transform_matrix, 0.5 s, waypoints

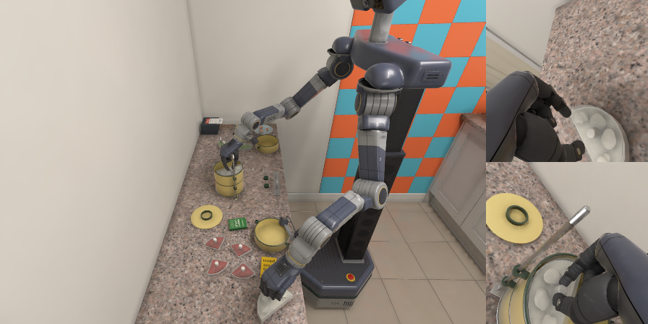R 586 54 151, 0 0 -100, 91 41 0, 2, tips 15 35 124, 16 59 125, 7 45 64, -10 41 57, -22 41 52. L 417 601 101, 0 0 -100, -86 -51 0, 19, tips 15 -23 124, 15 -71 125, 6 -43 74, -10 -40 66, -21 -39 60. Base. Camera 474 1012 872, 4 -81 -58, -100 -3 -3
right matrix: -0.415 0.910 -0.001 0.586 0.910 0.415 0.002 0.054 0.003 0.000 -1.000 0.151; gripper: 0.002; thumb: 0.015 0.035 0.124; index: 0.016 0.059 0.125; middle: 0.007 0.045 0.064; ring: -0.010 0.041 0.057; little: -0.022 0.041 0.052
left matrix: 0.508 -0.861 -0.001 0.417 -0.861 -0.508 -0.003 0.601 0.002 0.003 -1.000 0.101; gripper: 0.019; thumb: 0.015 -0.023 0.124; index: 0.015 -0.071 0.125; middle: 0.006 -0.043 0.074; ring: -0.010 -0.040 0.066; little: -0.021 -0.039 0.060
base: 0.000 0.000 0.000

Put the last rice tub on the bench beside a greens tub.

right matrix: -0.407 0.913 -0.001 0.585 0.913 0.407 0.003 0.054 0.003 0.000 -1.000 0.192; gripper: 0.000; thumb: 0.016 0.049 0.120; index: 0.018 0.045 0.121; middle: 0.007 0.045 0.063; ring: -0.011 0.043 0.056; little: -0.021 0.042 0.051
left matrix: 0.508 -0.861 -0.001 0.416 -0.861 -0.508 -0.003 0.601 0.002 0.002 -1.000 0.101; thumb: 0.014 -0.023 0.124; middle: 0.006 -0.043 0.075
